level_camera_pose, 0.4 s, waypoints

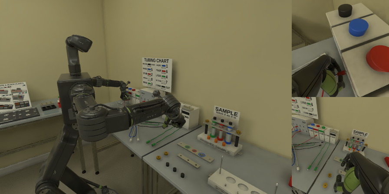R 113 375 735, -27 90 35, 78 0 62, 17, tips 17 25 106, 17 69 108, 7 44 74, -10 41 66, -21 39 60. L -202 549 1720, 54 84 -5, 59 -42 -69, 2, tips 17 -34 106, 18 -57 108, 7 -45 63, -10 -42 56, -22 -42 51. Base. Camera 1445, 0 28 96, 100 1 0
R528594434473590535578500562017t500500500i500500500m500500500r500500500l500500500 L450637680554584495559458431002t500500500i500500500m500500500r500500500l500500500 B500500500

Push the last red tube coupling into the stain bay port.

R528594434472590535578500562017t500500501i500501499r500500499 L450637680554584495559458431000t503484491i504516490m500501501
